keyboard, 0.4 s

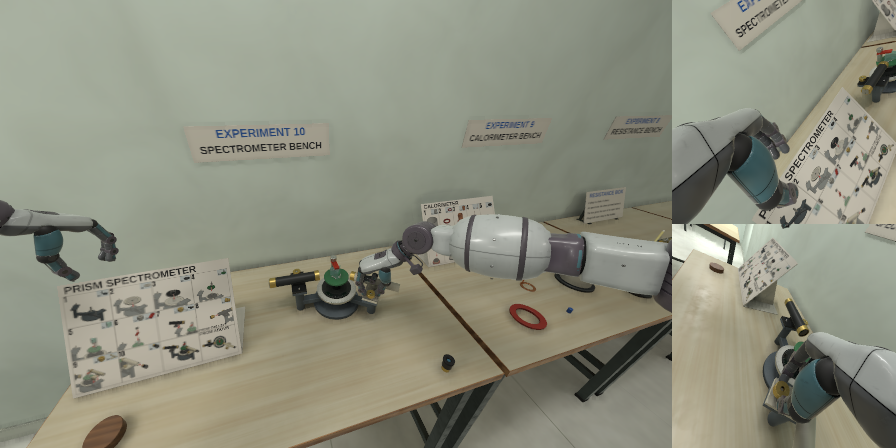R 118 550 539, 0 100 -2, -94 1 35, 8, tips 17 41 153, 28 81 155, 9 56 87. L -602 348 433, 0 100 0, -19 0 -98, 52, tips 21 -22 153, 33 -94 154, 9 -95 154. Base. Head -9 29. Camera 1555, 0 48 88, 100 0 0

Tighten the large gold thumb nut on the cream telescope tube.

R> z7 thumb -1 -13 2 index -3 12 2
